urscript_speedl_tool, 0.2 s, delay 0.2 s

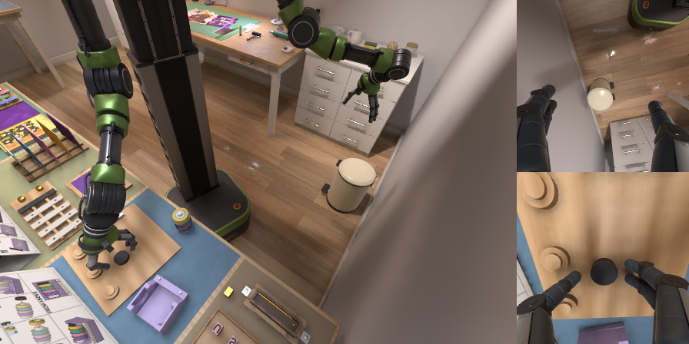R -400 727 277, 0 100 1, 59 0 81, 61, tips 0 -40 145, 12 39 147, -12 39 147. L 448 593 867, 0 100 0, -59 0 81, 126, tips 0 75 145, 12 -74 147, -12 -74 147. Base. Camera 761, 2 76 65, 100 -3 0

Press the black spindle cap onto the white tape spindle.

speedl(in_tool([0.000, 0.001, 0.006, 0.00, 0.00, 0.00]), a=5) # right
rq_move(130) # right
set_thumb([0.000, 0.000, 0.000]) # right
set_index([0.000, 0.000, 0.000]) # right
set_middle([0.000, 0.000, 0.000]) # right
speedl(in_tool([0.000, 0.000, 0.000, 0.00, 0.00, 0.00]), a=5) # left
rq_move(0) # left
set_thumb([0.000, 0.000, 0.000]) # left
set_index([0.000, 0.000, 0.000]) # left
set_middle([0.000, 0.000, 0.000]) # left
set_base([0.000, 0.000, 0.00])
